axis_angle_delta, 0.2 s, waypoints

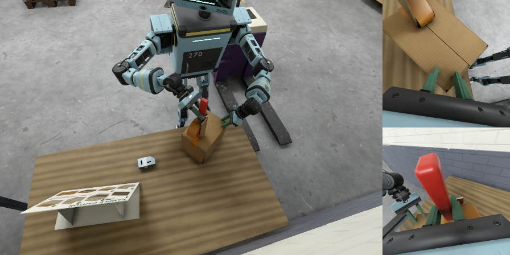R 605 -169 399, 71 53 -46, 63 -78 7, 22. L 555 -6 204, -20 -53 -82, -93 36 0, 35. Base. Camera 1080 -410 1115, -50 19 -84, 28 96 5

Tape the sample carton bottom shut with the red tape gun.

right position: 0.2 -0.1 -0.4; rotation: -0.96 0.27 0.06 0.2; gripper: 0.0
left position: 0.1 0.0 -1.3; rotation: 0.96 0.28 0.00 0.6; gripper: 3.5
base: 0.0 0.0 0.0
